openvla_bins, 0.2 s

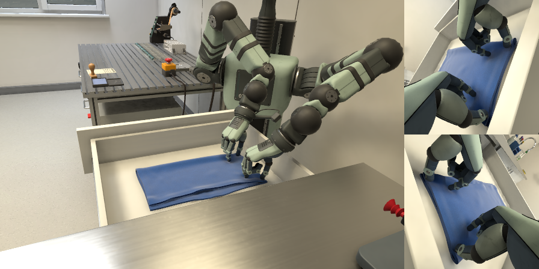R 96 64 844, -4 89 46, -68 31 -66, 18, tips 13 18 104, 13 61 105, 5 37 62, -9 34 55. L 143 111 757, -5 89 46, 100 7 -2, 18, tips 12 -18 105, 13 -60 105, 6 -37 62, -8 -34 56. Camera 1221, 4 -89 -45

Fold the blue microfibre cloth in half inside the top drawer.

128 129 128 128 128 128 39 128 131 129 128 125 128 128 128 128 128 128 128 128 129 128 128 128 128 31 128 124 128 128 131 128 128 128 128 128 128 128
